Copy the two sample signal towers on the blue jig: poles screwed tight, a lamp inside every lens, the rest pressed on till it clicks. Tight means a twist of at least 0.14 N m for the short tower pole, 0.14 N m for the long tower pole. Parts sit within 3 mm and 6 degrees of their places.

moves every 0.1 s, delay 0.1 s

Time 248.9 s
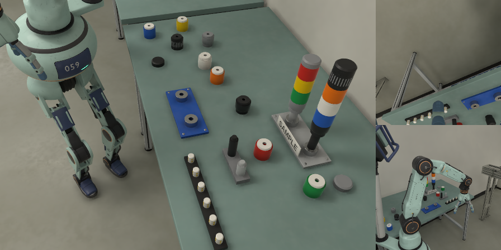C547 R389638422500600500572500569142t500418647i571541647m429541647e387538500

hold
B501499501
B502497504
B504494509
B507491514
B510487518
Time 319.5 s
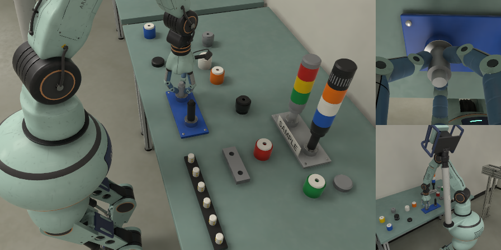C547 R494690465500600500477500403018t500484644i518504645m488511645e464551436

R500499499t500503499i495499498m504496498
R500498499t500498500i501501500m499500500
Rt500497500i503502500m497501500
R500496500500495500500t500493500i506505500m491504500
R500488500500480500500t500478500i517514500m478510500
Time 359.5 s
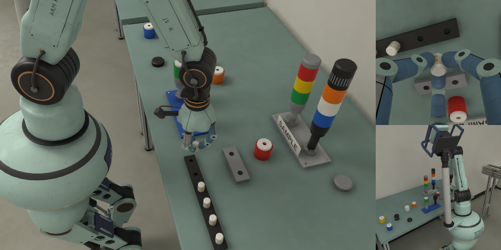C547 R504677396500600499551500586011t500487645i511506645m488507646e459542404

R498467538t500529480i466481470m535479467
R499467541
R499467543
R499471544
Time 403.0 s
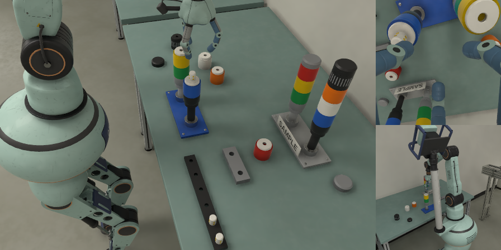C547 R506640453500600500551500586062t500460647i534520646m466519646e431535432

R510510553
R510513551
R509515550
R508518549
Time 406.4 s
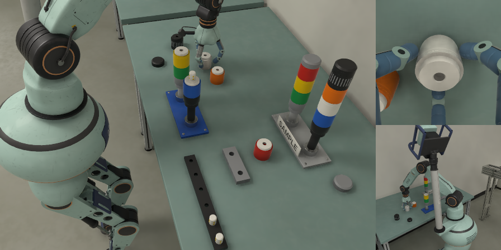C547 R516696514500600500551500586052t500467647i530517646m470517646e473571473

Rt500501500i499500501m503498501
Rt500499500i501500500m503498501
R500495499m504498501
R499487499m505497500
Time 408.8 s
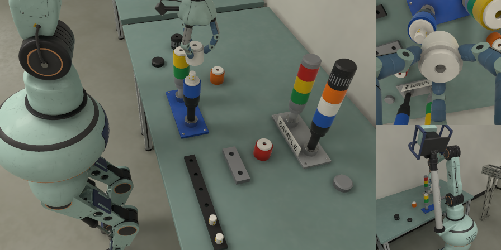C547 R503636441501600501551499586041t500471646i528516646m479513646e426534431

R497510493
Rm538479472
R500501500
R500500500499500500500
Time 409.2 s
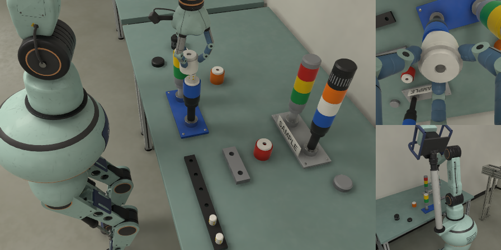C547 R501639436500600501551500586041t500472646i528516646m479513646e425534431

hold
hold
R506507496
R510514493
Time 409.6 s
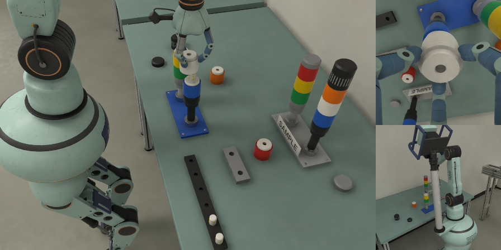C547 R501639436500600500551500586041t500472646i528516646m479513646e425534431

R508517495
R502516498
R499512500
R500507500
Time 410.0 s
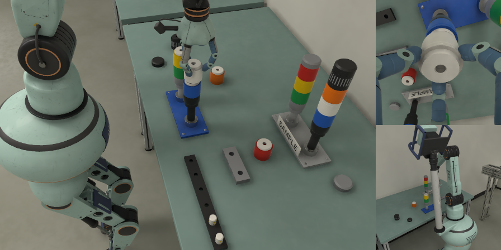C547 R504645434500600500551500586041t500472645i528516646m479513646e431535431

R500506500
R500507500
R500509501
R500510501
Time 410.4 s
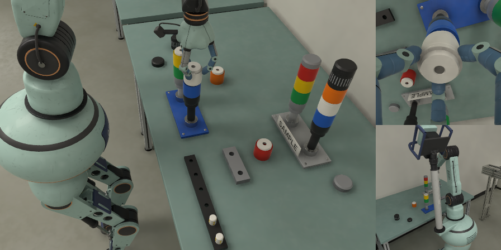C547 R504647434500600500551500586041t500471646i527516645m478513646e432535431

R499510501i462478477m538479471
hold
hold
Ri461476474
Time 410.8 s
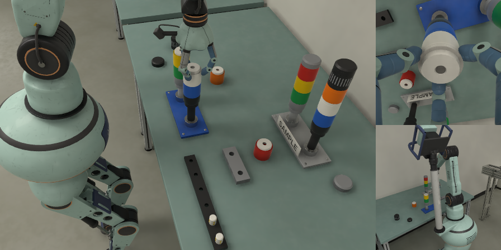C547 R503649435500600500551500586041t500472645i528517645m479513646e433535431

Rt500524489i468481483m530482481
R501505499t500509497i488493496m511493495
Rt500499500i500501500m499500500
R502504498t500497500i502501500m498501500
R502501498t500495500i503502500m496502500
R502491499t500490501i506503501m487507501
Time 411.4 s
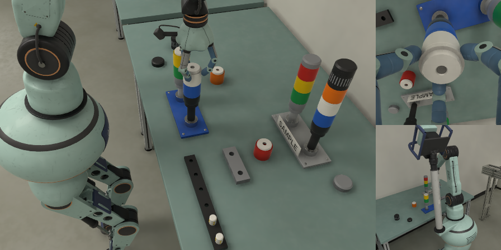C547 R504649434500600500551500586047t500469645i532519646m477514646e434535431

R501481498500500500500t500492501i506503501m488506501
R501474491i506503501
R502474482i501500500m497501500
R504486465i497498500
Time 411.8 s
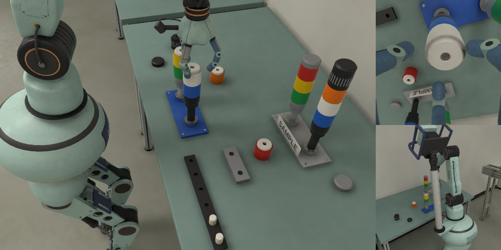C547 R504642433500600500551500586065t500461646i538522647m466520647e430535431

R506499450
R507510445
R509516447
R510519449
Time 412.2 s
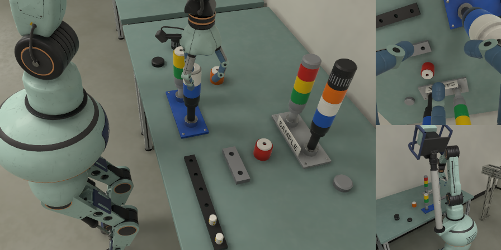C547 R507640414500600501551499586064t500461646i535520647m466520647e432535429

R509521449
R508522448
R508523448
R508526450
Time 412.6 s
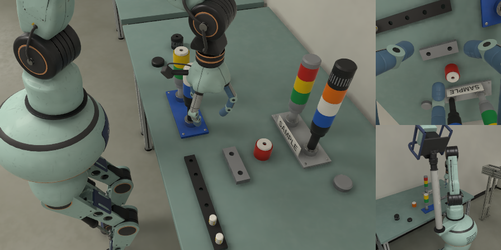C547 R511648392500600501551499586064t500461646i535520647m466520647e444539422

R508530451
R505532453
R503533454
R503536457
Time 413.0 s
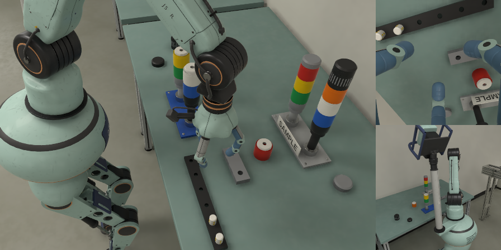C547 R514660370499600501551500586064t500461646i535520647m466520647e457546410

R505538461
R505540469
R504540478
R502532488
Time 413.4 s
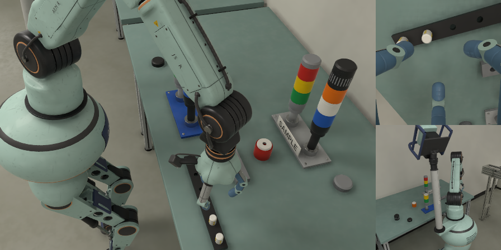C547 R515676353499600501551500586064t500461646i535520647m466520647e466556396

R501522495
R500511499
R500504500
hold
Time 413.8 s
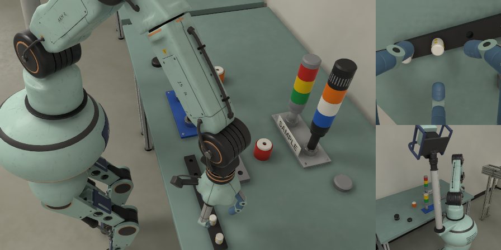C547 R516687350500600500551500586064t500461646i535520647m466520647e471562392

hold
R499507499t500511501i490494500m511494500
R499514498
R499518499t500512500i489494500m511494500
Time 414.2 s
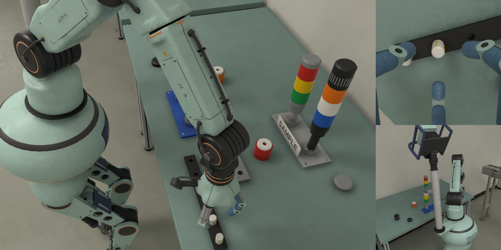C547 R516690350500600500551500586048t500469647i529516647m473516647e472564391

R499518500t500505498i494497498m505497498
R499514500t500515494i481489492m518489492
R500510500t500505499i494496498m506496498
R500505500t500514495i483490492m517490492
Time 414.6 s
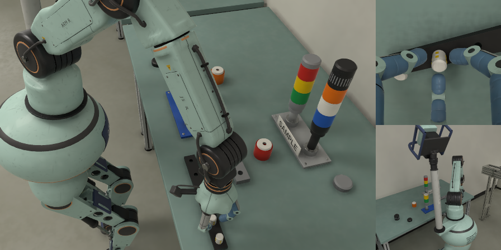C547 R515695350500600500551500586021t500480644i516509643m485509643e474567389

Rt500498501i501500501m500500501
Rt500494503i508505504m492505504
Rt500491504i510507505m489507505
Rt500495503i507505504
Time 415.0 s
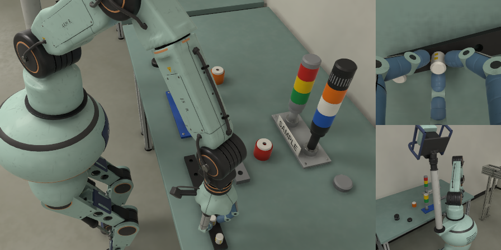C547 R515696350500600500551500586024t500479645i517510645m484509645e474568389

Rt500504500i497498501m503498501
Rt500513500i490494500m510494500
Ri489493500m511493500
Rt500504498i494496497m506497497
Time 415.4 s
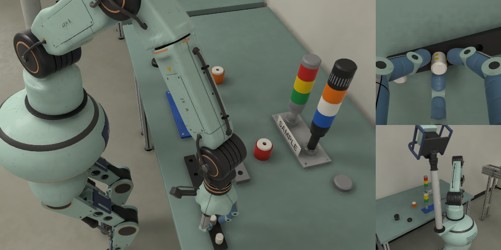C547 R515696350500600500551500586019t500484647i515509647m485509647e474568389

Rt500514492i481489488m518489488
Rt500524484i469483475m530483476
R500499500t500529480i465480469m535481470
R501490499t500529480i465480468m535480469
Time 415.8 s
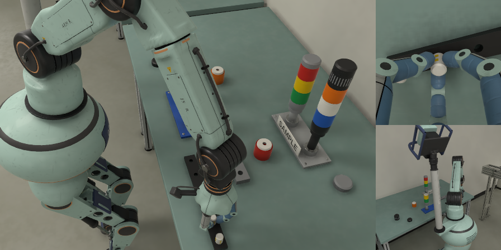C547 R515696350500600500551500586011t500487645i512507646m488507645e474568389

R500480500m535480468
R494471508
R486466518
R480464528
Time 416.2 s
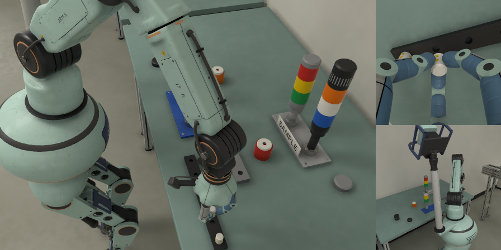C547 R513684353500600500551500586010t500488645i512507645m488507645e468559394

R476466535
R476468539
R477470540
R478471541
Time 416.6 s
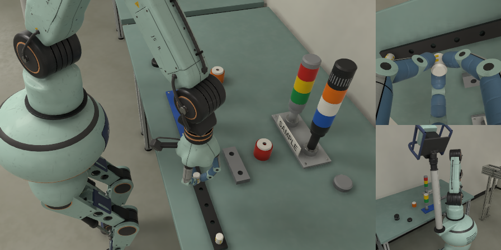C547 R504672367501600499551500586010t500488645i512507645m488507645e459548405

R480472542
R483472544
R486474545
R488474547i464479467
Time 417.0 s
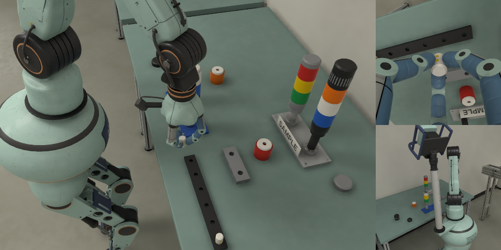C547 R495660385500600499551501586010t500488645i512507645m488507645e444539419

R490473547
R491474546
R491476547
R493479548
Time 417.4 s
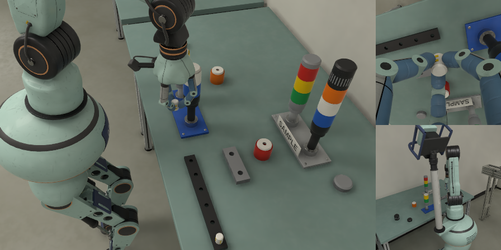C547 R491648406500600499551501586010t500488645i512507645m488507645e427534430

R496480549
R498481551
R498482552
R500483553
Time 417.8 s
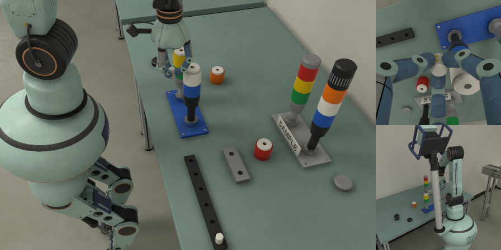C547 R489640427500600499551501586010t500488645i512507645m488507645e414533431

R502485554
R507489553
R511494552
R513502546
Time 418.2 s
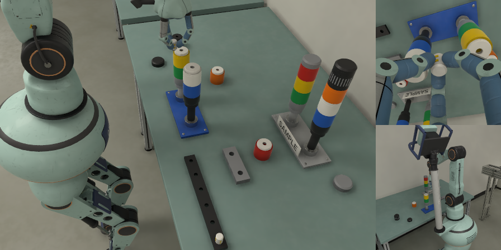C547 R490634450500600499551501586010t500488645i512506645m488507645e414533428

R513510539
R509515525
R504516512
R501510504
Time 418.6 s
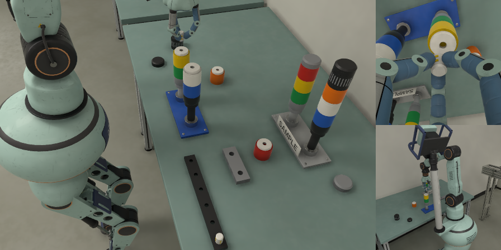C547 R494639463500600499551501586010t500488645i512506645m488507645e425534431

hold
R501500501501500500500
hold
R500500500
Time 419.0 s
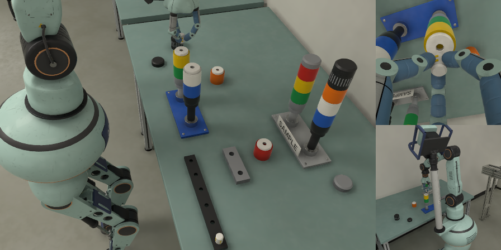C547 R494640464500600500551500586010t500488645i512506645m488507645e427534432

R500501500
R500506501
R500511502
R499512502
R499512501
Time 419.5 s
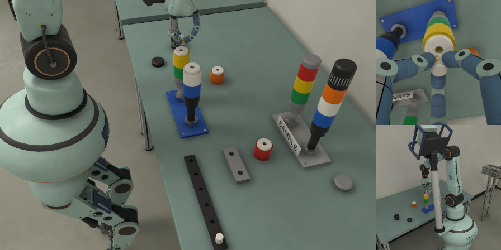C547 R494643464500600500551500586010t500488645i512506645m488507645e428534432

R499510500
R499507500
R500505500
R501505501
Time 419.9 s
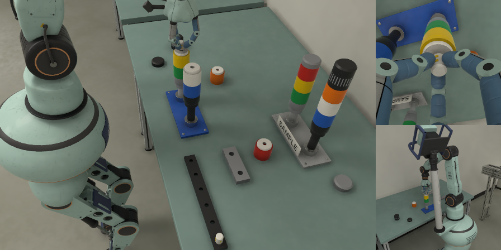C547 R494647465500600500551500586010t500488645i512506645m488507645e430535433

hold
R500502500
R500502500
hold
Rt500522487i471484477m528483478
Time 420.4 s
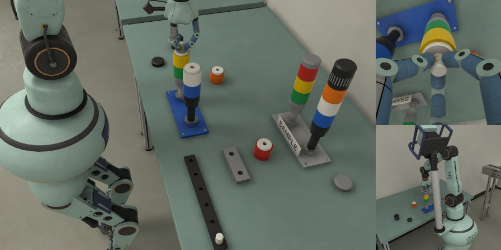C547 R494648465500600500551500586011t500487645i512507646m488507645e431535434

R500501500t500508496i489494494m511494494
Rt500499500i501500500m499500500
R500500500t500497500i502501500m498502500
R500498500t500496500i504502500m496502500
R500490500t500482500i516509500m485509500
R502481498t500475501i522514500m479513501
R508475492t500481501i517511501m483510501
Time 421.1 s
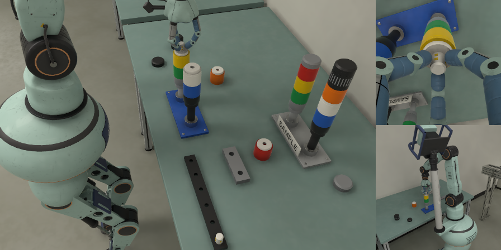C547 R494646465500600500551500586025t500479646i518510646m482510646e430535433

R516475485499500500500i509506500
R528484476m497502500
R537494467t500499500i501500500
R540502462
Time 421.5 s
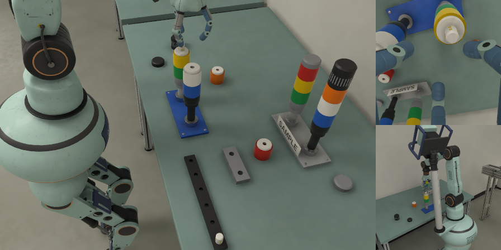C547 R501636458500600500551500586063t500461647i534520646m466520647e429534432

R540507461
R539510462
R539512463
R539517463
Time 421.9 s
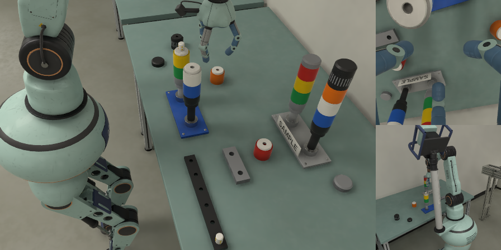C547 R518638442499600500551500586064t500460647i535520646m465520647e441538433

R538522463
R538527463
R536530464
R534532466
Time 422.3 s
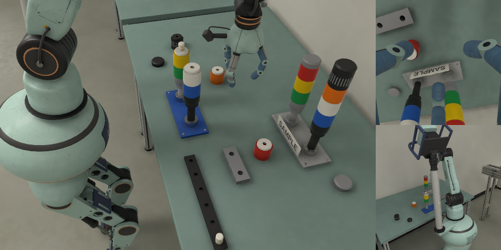C547 R537649424499600500551500586064t500460647i535520646m465520647e463547428

R531534469
R527538473
R524542476
R518544481
